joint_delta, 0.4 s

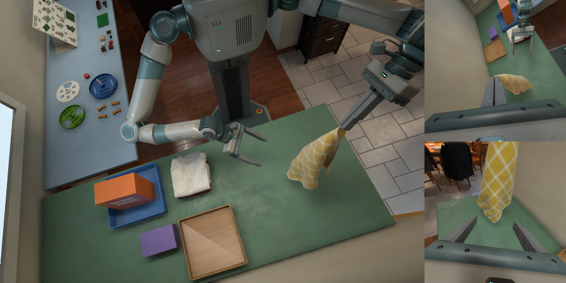R joints 43 42 -68 128 40 -49 20, 527 -6 280, 40 70 -59, 87 -49 0, 105. L joints 81 49 -46 106 99 -89 -45, 623 200 603, 27 -55 -79, -92 9 -38, 2. Torso joints 894. Base. Camera 843 -139 1244, -40 -6 -91, 23 96 -16

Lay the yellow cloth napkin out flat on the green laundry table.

R501509493480523544467496 L515487493494492466381502 B500500500
